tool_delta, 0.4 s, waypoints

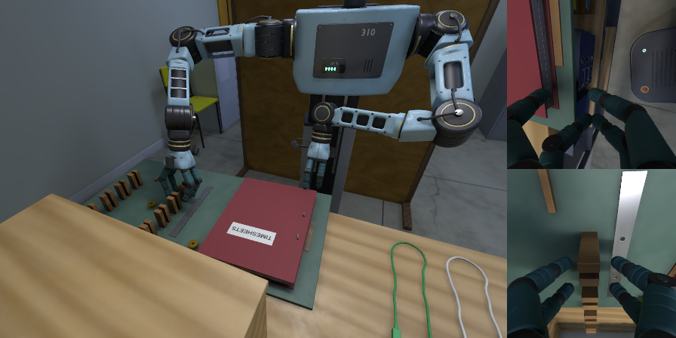R -241 464 555, -11 95 -29, 94 0 -35, 46, tips 18 -31 131, 19 31 131, -19 31 131, -19 -31 131. L 174 497 623, -14 94 -32, 32 35 88, 43, tips 18 3 130, 19 -56 127, -19 -6 132, -19 7 132. Base. Camera 519, -3 57 82, 100 5 0

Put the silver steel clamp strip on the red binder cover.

R498499503500500500501t500499500i500500500m500500500r500500500 L499499515491497501457t500476484i500560489m500540466r500462468
